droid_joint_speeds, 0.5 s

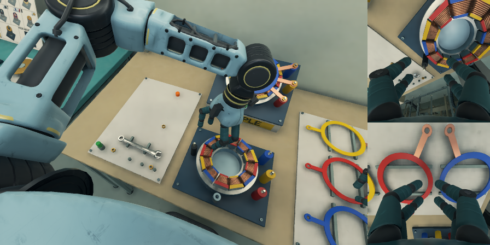R joints 114 87 -127 115 -95 78 29, 388 -395 957, 0 0 -100, -100 0 0, 21, tips 19 -19 131, 19 19 131, -19 18 131, -19 -19 131. L joints 104 16 -107 99 109 -88 126, 380 41 1018, -17 18 -97, -67 -74 -2, 62, tips 18 39 131, 19 -39 131, -19 -39 131, -19 39 131. Torso joints 758. Base. Camera 119 24 1445, 51 21 -83, 38 -93 0

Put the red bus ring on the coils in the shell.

[-0.03, 0.00, -0.01, 0.00, -0.02, -0.04, 0.00, 0.81, 0.000, 0.000, 0.000, 0.000, 0.000, 0.000, 0.000, 0.000, 0.000, 0.000, 0.000, 0.000, 0.05, 0.36, 0.03, 0.46, -0.34, 0.37, -0.22, 0.30, 0.000, 0.012, 0.000, 0.000, -0.012, 0.000, 0.000, -0.012, 0.000, 0.000, 0.011, 0.000, -0.002, 0.000, 0.000, 0.000]
